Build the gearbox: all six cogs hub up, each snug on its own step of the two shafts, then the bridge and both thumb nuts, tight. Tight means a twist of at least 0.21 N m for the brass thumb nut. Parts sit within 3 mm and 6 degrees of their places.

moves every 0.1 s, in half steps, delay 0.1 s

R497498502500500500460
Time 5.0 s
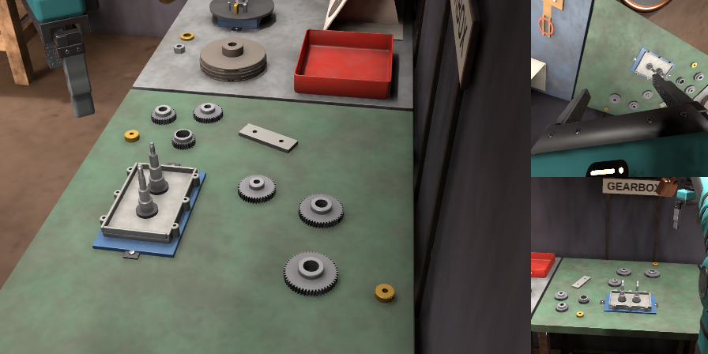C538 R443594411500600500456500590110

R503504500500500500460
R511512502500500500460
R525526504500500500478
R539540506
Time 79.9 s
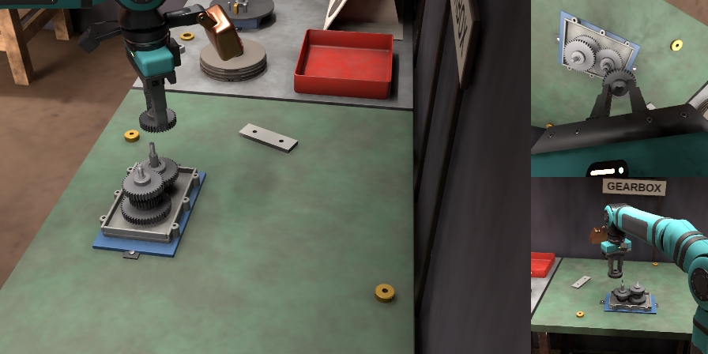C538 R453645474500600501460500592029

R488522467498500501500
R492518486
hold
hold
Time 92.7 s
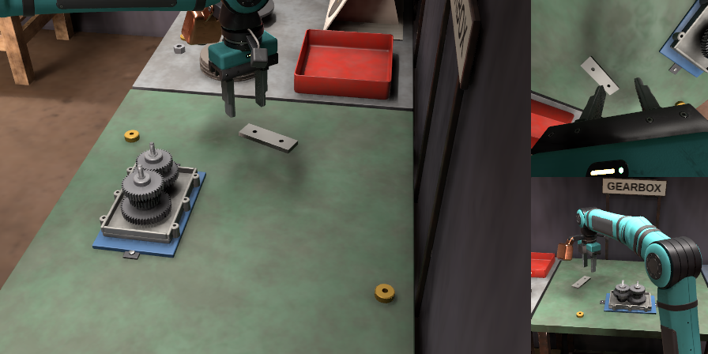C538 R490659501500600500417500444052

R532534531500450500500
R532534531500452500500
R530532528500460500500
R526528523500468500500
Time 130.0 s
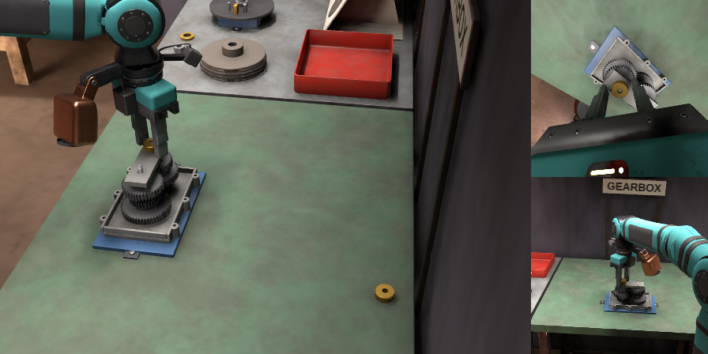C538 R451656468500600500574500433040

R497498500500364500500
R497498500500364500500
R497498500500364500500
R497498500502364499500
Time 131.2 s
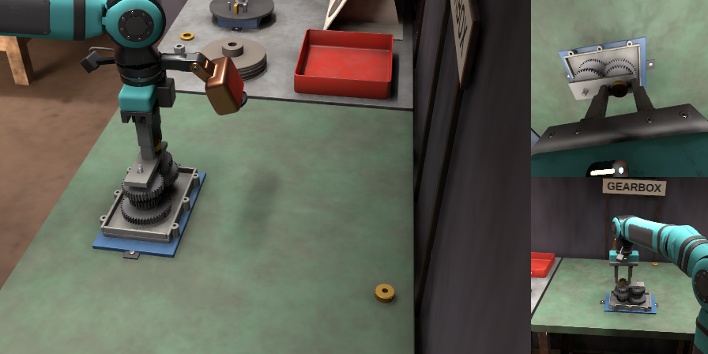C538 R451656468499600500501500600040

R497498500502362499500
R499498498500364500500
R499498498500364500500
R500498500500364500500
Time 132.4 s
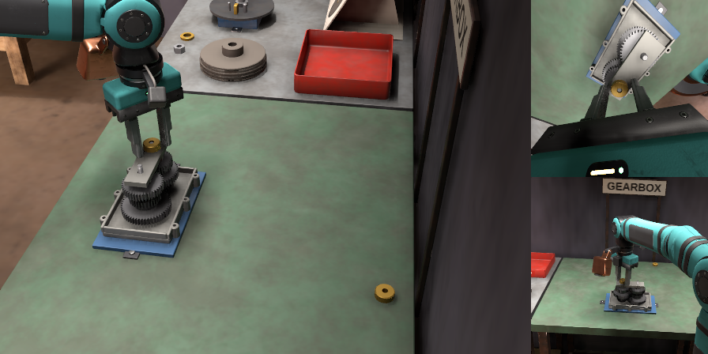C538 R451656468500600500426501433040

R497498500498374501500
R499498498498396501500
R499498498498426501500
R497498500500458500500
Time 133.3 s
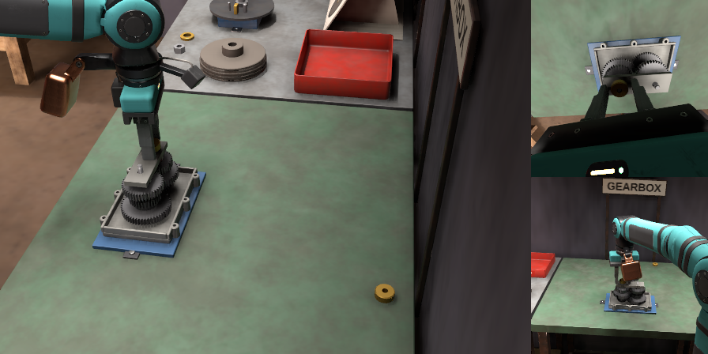C538 R451656468500600500498500400040

hold
hold
R497498500500500500495
hold
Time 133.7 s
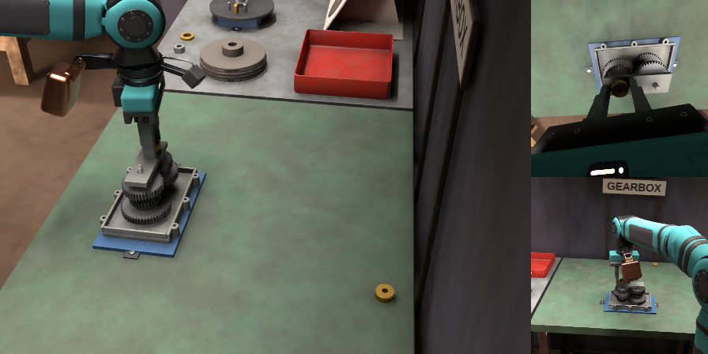C538 R451656468500600500498500400030

R497498500499500498495
hold
R498498501500500500495
hold
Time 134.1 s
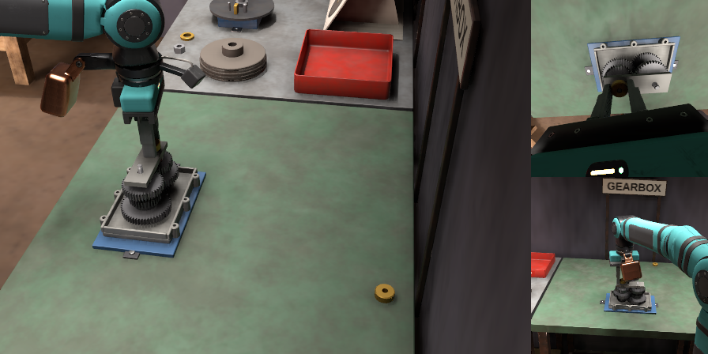C538 R451656468500600500498500400027

R498498501500500500495
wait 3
R497498500500504500500
R497498500500522500500
R497498500500546500500
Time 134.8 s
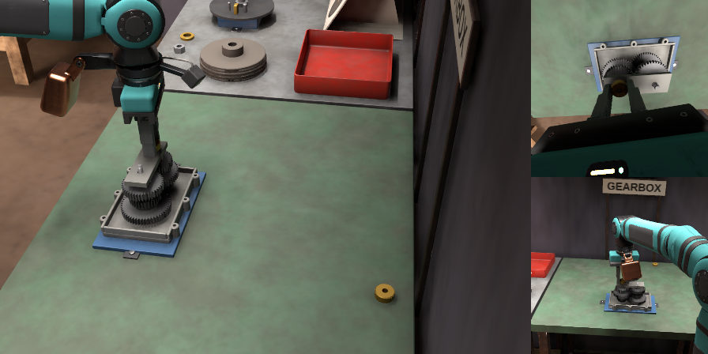C538 R451656468500600500497500400027

R497498500500580500500
R497498500500608500504
R497498500500626500500
R497498500500634500500
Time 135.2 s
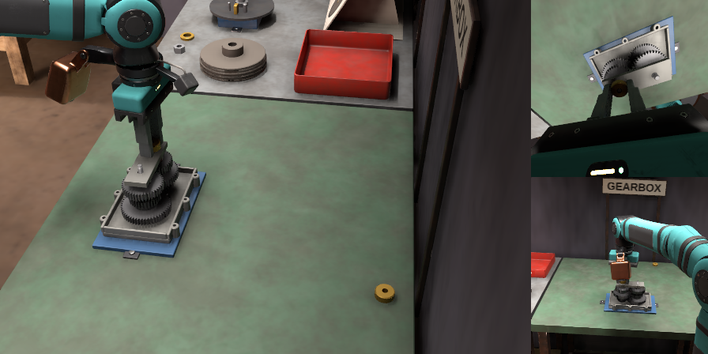C538 R451656468500600500461500408026

R497498500500636500500
R497498500500638500500
R497498500500638500500
R497498500500638500500
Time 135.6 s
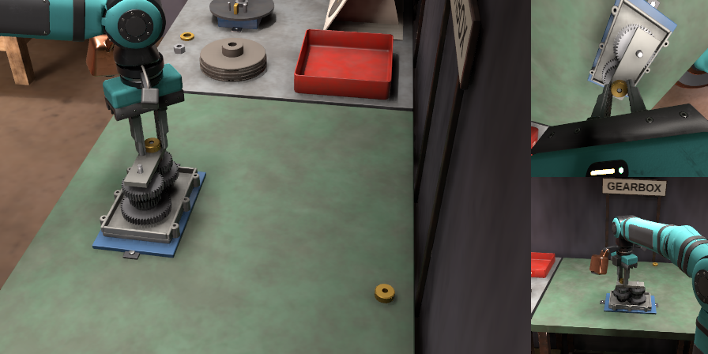C538 R451656468500600500409500459026

R497498500500636500500
R497498500500636500500
R497498500500636500500
R497498500500638500500
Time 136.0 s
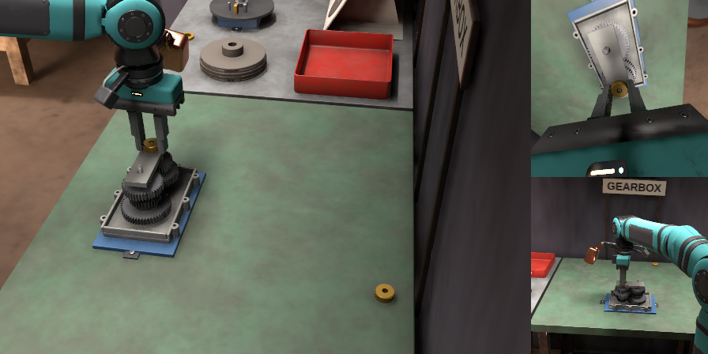C538 R451656468500600500406500535026

R497498500500638500500
R497498500500638500500
R497498500498638501500
R497498500498636501500
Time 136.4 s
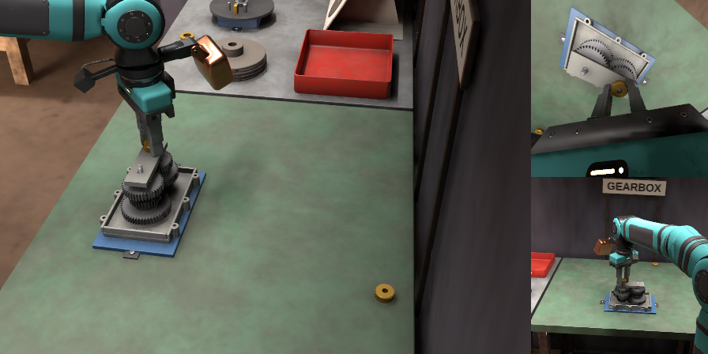C538 R452656468500600500449500586026

R497498500500638500500
R496498501500638500500
R496498501500638500500
R496498501500636500500
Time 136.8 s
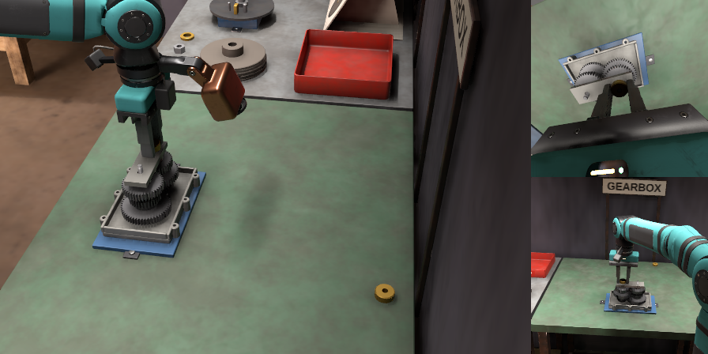C538 R452656468500600500533500595026

R496498501500636500500
R496498501500638500500
R497498502500638500500
R497498502501638502500
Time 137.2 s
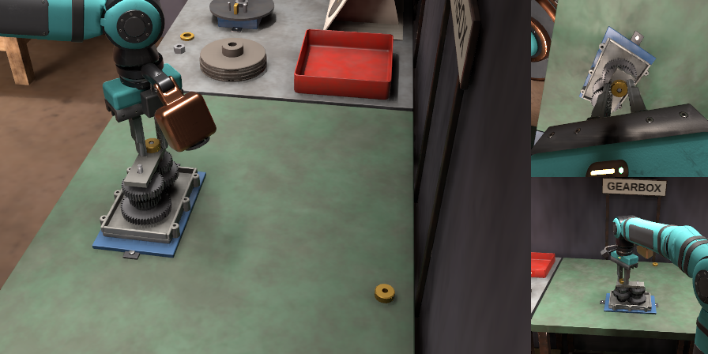C538 R452656468500600500589500545026

R497498502501636502500
R497498502501636502500
R498498501500636500500
R498498501500634500500
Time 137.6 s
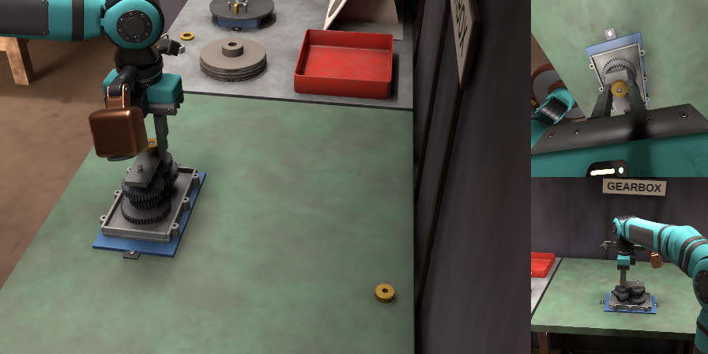C538 R451656468500600500595500470026

R498498501500616500500
R498498501500592500500
R498498501500558500500
hold
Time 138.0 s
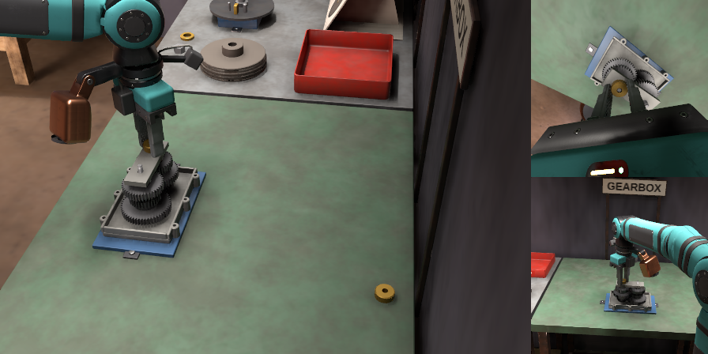C538 R451656468500600500556500417026

hold
hold
hold
hold
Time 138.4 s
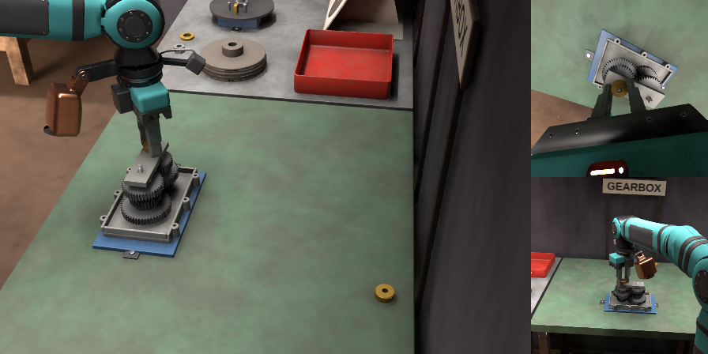C538 R451656468500600500545500411026

hold
R498498501500500500515
R498498501500500500514
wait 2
R497496500
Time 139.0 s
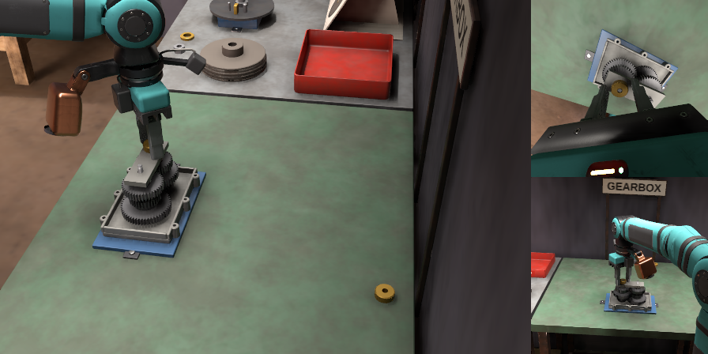C538 R451656468500600500545500410040

R497494500
R497494500502488499500
R498494501502468499500
R498496501500438500500
R498496501500404500500
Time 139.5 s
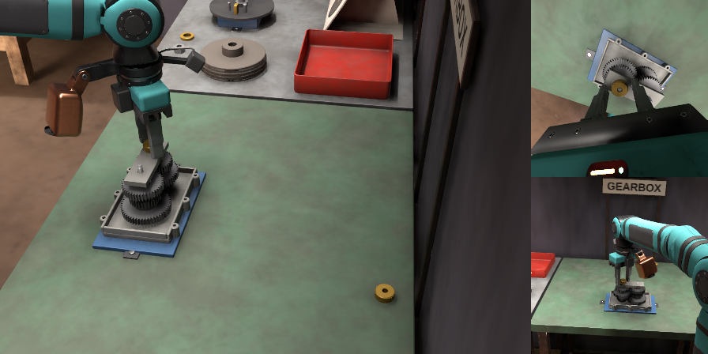C538 R451655468500600500550500413040

R497498500500382500500
R497498500500368500500
R499498498500364500500
R499498498500362500500
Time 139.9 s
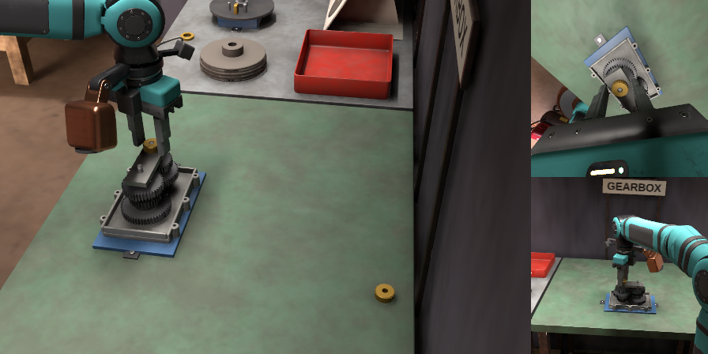C538 R451655468500600500589500455040

R500498500500362500500
R497498500500364497500
R498496501500364497500
R497496500500364497500
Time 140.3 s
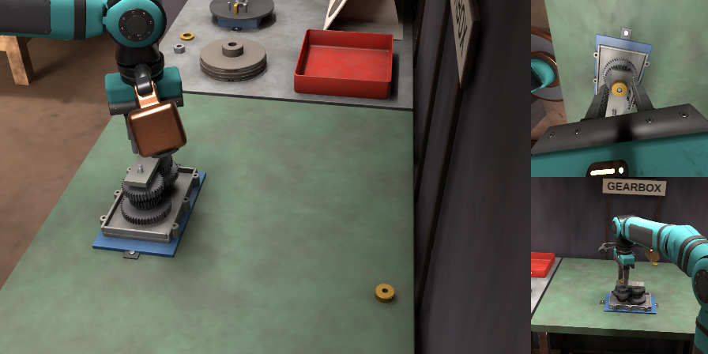C538 R451655468499600500595501531040

R497496500500362500500
R497498500500362500500
R497498500500362500500
R497498500502364499500
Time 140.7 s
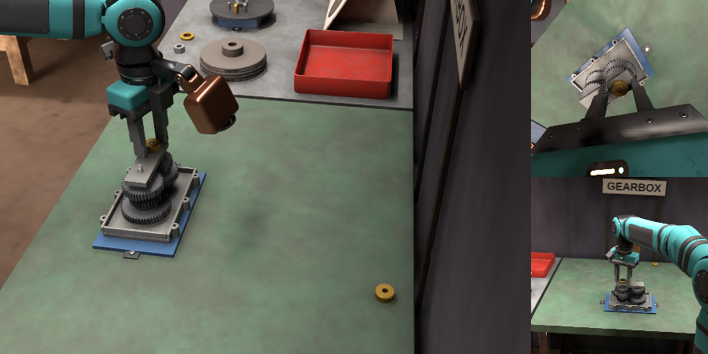C538 R451655468500600500547501588040

R497498500502364499500
R497498500502364499500
R500498500500362500500
R500498500500362500500
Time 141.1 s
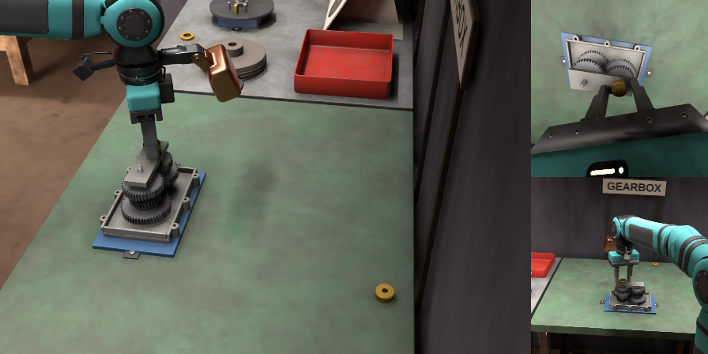C538 R451655468500600500472500596040

R500498500500362500500
R497498500500364500500
R497498500501364502500
R497498500501364502500
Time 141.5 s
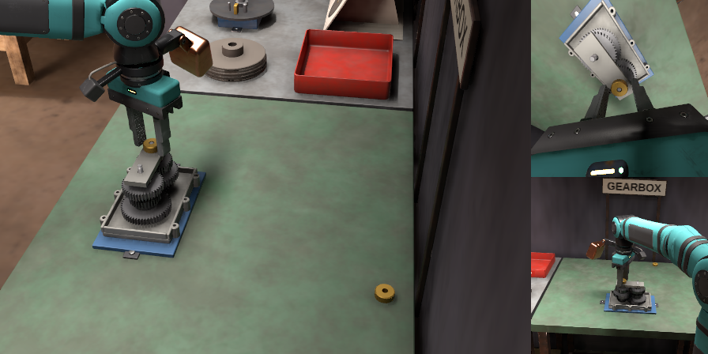C538 R451655468500600500413501549040

R497498500501362502500
R497498500500362500500
R497496500500362500500
R498498501500364500500
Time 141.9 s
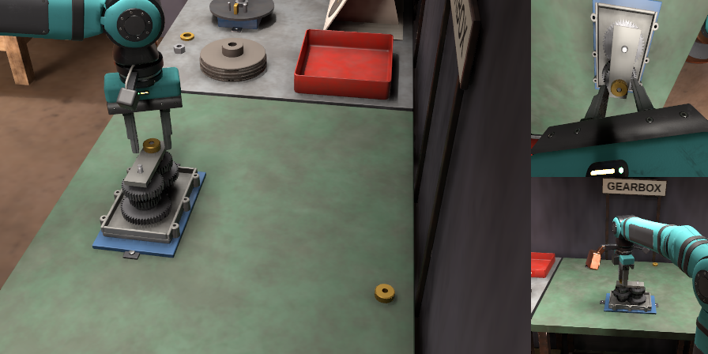C538 R451655468500600500403500474040

R498498501500364500500
R498498501500364500500
R497498500500374500500
R497498500498394501500
